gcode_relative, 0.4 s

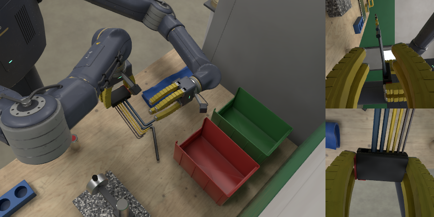R 425 9 1073, 0 0 -100, -51 -86 0, 72. L 554 9 1068, -51 -86 0, 0 -1 100, 39. Camera 729 -487 1929, -15 51 -85, 93 37 6

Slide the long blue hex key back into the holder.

T1 G91 G1 X0.1 Y0.0 Z0.0 A0.0 B0.0 C0.0 S61.9
T2 G91 G1 X-26.1 Y-44.0 Z-1.6 A-0.2 B-0.2 C0.0 S0.0
